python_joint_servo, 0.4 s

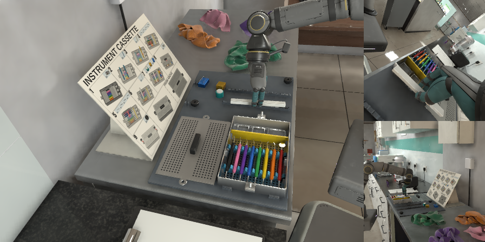R joints 26 21 38 92 21 78 -104, 428 125 90, 2 -5 -100, -34 94 -6, 9, tips 12 27 105, 18 49 106, 3 49 106. Torso joints 480. Base. Camera 189 779 642, 48 -57 -67, -82 -56 -11
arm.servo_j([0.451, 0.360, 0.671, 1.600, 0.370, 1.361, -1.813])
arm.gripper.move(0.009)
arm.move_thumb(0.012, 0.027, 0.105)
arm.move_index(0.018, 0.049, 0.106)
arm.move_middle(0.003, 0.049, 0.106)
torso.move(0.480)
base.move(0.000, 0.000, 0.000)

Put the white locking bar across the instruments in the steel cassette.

arm.servo_j([0.349, 0.294, 0.732, 1.690, 0.428, 1.232, -1.680])
arm.gripper.move(0.000)
arm.move_thumb(0.014, 0.041, 0.101)
arm.move_index(0.017, 0.039, 0.103)
arm.move_middle(0.003, 0.045, 0.104)
